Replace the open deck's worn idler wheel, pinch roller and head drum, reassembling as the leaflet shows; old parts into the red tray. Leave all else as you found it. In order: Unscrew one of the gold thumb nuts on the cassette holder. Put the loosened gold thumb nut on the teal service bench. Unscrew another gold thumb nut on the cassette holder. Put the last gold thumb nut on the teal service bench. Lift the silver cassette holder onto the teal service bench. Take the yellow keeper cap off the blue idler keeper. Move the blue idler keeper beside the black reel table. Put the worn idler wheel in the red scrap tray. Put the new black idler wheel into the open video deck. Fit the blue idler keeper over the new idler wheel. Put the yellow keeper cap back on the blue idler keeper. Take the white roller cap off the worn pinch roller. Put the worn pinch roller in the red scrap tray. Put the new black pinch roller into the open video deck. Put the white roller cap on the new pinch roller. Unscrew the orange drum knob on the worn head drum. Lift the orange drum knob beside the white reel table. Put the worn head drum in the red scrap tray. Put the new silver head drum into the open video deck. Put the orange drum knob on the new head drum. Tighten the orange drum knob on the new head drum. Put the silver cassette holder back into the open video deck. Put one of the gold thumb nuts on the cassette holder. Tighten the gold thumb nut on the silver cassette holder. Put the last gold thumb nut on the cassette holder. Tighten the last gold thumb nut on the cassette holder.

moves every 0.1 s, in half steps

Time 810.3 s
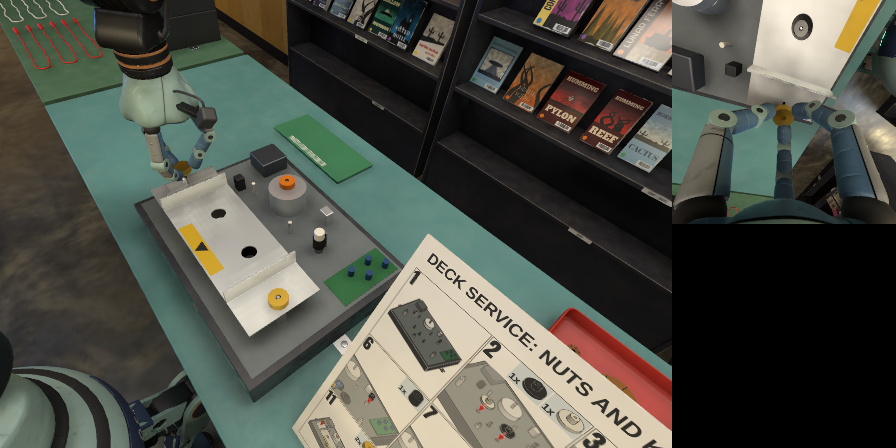C548 R445591359500600500411500454021t500481645i516510645m485509646e432481286

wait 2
R500502500
R498504498
R498506498
R498506498
hold
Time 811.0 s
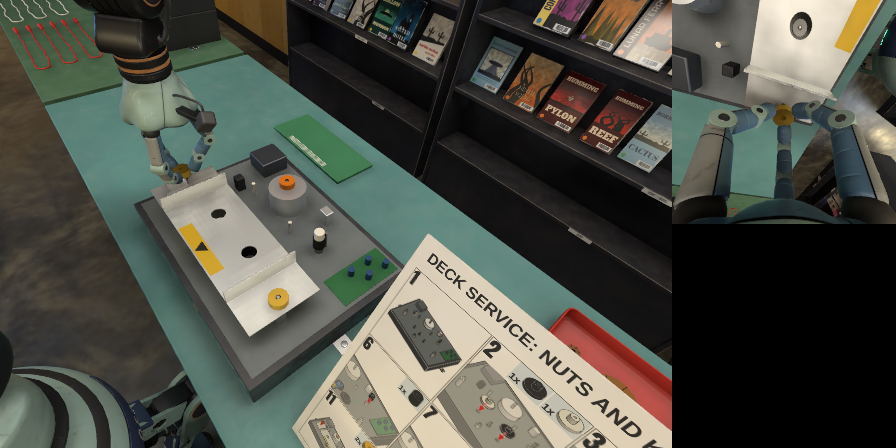C548 R445592358500600500411500454021t500481645i516510645m485509646e432482287

R500504500
R500504500
R500504500
hold
R500502500
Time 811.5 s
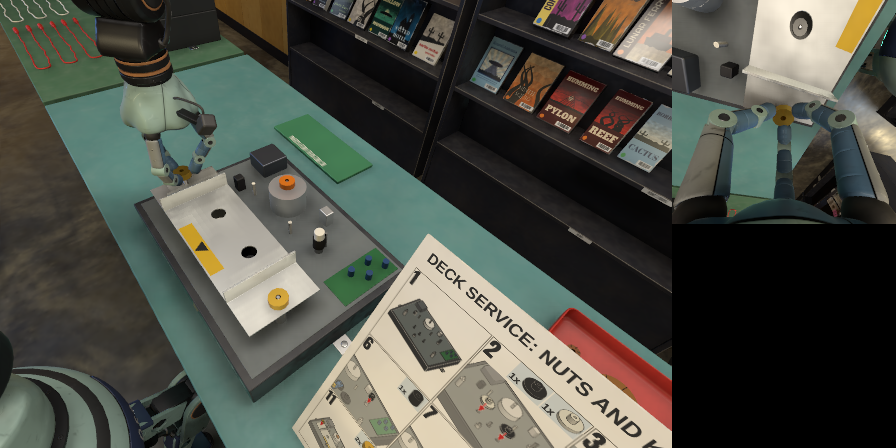C548 R445593358500600500411500454021t500481645i516510645m485509646e432482287

R500504500
R500504500
hold
R500502500
R500504500
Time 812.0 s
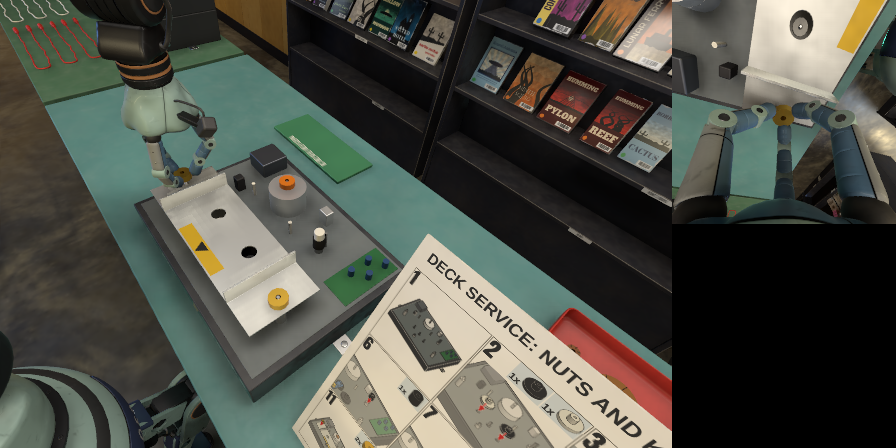C548 R445594358500600500411500454021t500481645i516510645m485509646e432482288

hold
R500502500
R500502500
R500504500
R500504500
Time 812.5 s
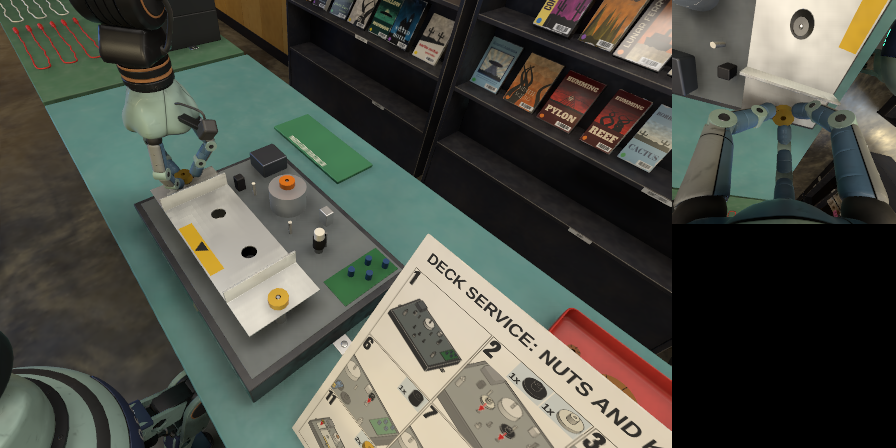C548 R445595358500600500411500454021t500481645i516510645m485509646e432482288

R500504500
R500504500
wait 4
R500502500t500503499i495499498m505497497
hold
R500504500
hold
R500500500
hold
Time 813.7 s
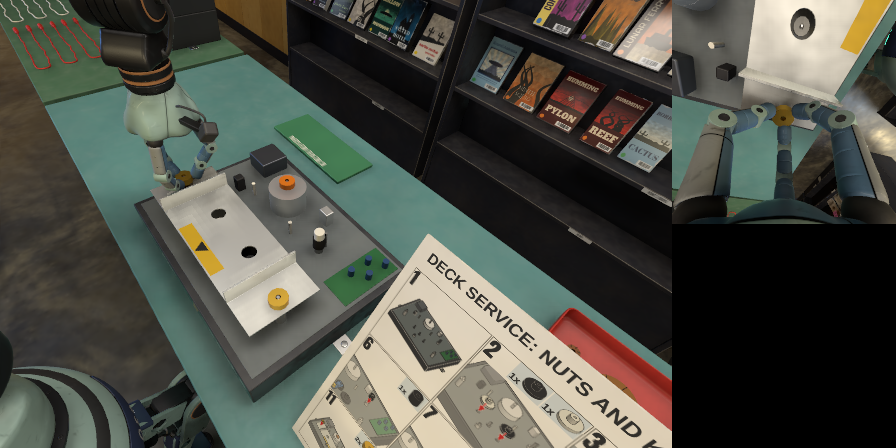C548 R445596358500600500411500454021t500481646i516510645m485509645e432482289

Ri497498499m504496498
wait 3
Ri495497498m505496498
Rt500506498i492496497m508495496
R500500500500502500500
R500500500500520500500
R500502500500544500500
R500502500500568500500m508494496
R500502500500586500500i493496496
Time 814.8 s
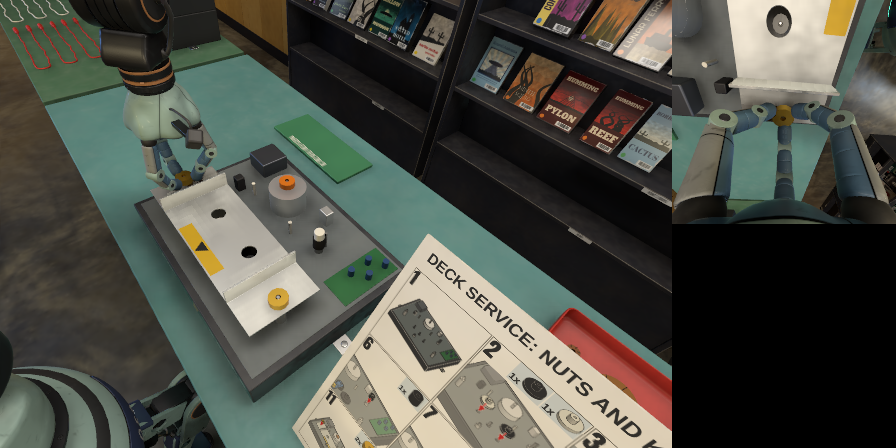C548 R445596358500600500401500483020t500481646i515509645m485509645e432482289

R500502500500596500500
R502500500500600500500
R502500500500598500500
R500500500500598500500
R500500500500598500500
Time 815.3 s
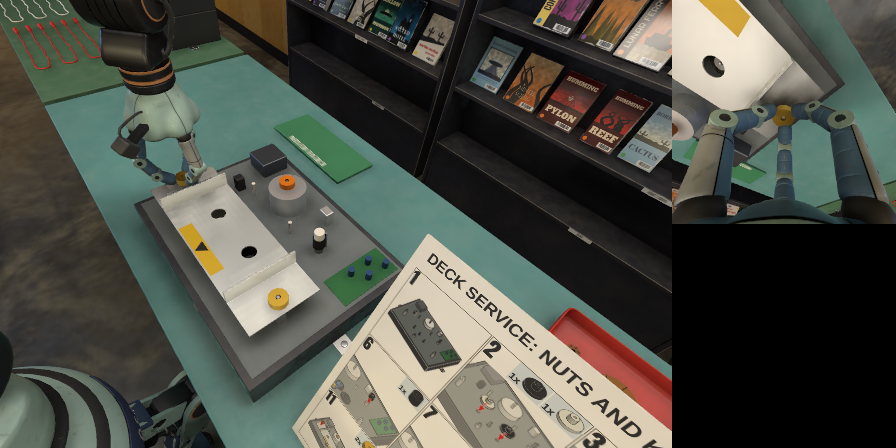C548 R445596359500600500426500568020t500481646i516509645m485510645e433482289

R500500500500598500500
R500500498500598502500
R500500498500598502500
R500500498500598500500
R498500498500596500500m507492496
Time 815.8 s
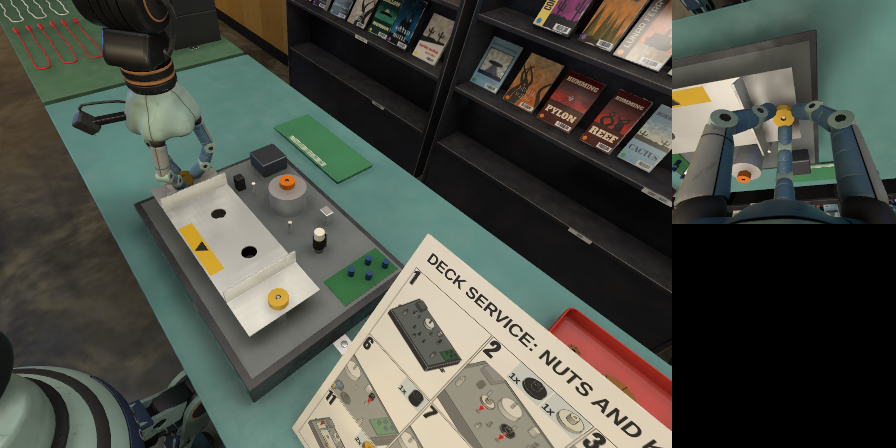C548 R445596359500600500510500599020t500481646i516509645m486510645e433482289

R498500498500584500500
R498500498500566500500
R498500498500540500500
R498500498500514500500
hold
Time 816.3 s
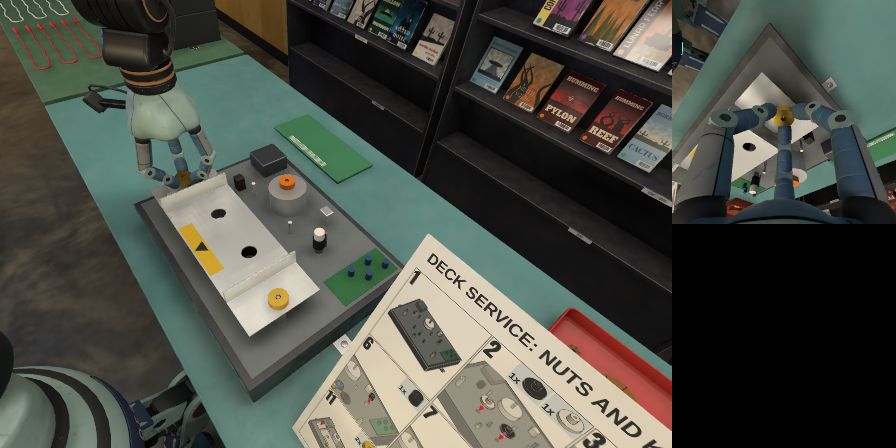C548 R445596358500600500557500582020t500482646i515510645m485510645e433482289

hold
R500500500500500500500
hold
hold
hold
R500500500
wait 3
Rt500504498i494496497m506494496
Rt500502499i498499499m502498499
Rt500499500i501501500m499500500
Rt500497500i502502500m498501500
Rt500498500i502501500m498501500
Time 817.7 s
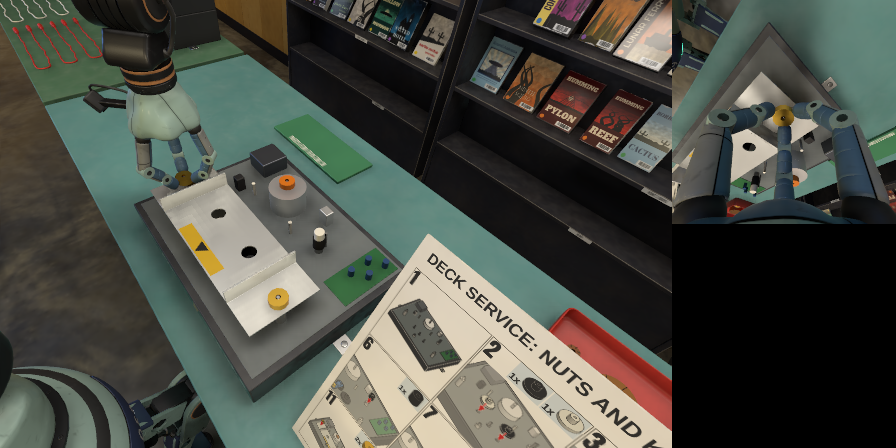C548 R445596359500600500558500582024t500479646i517511645m484510645e433482289

hold
Ri500499500
R500494498t500499500i501500500m498501500
R498488498500496500500t500498501i502501501m497501501
R498490498500478500500
R500496500500454500500
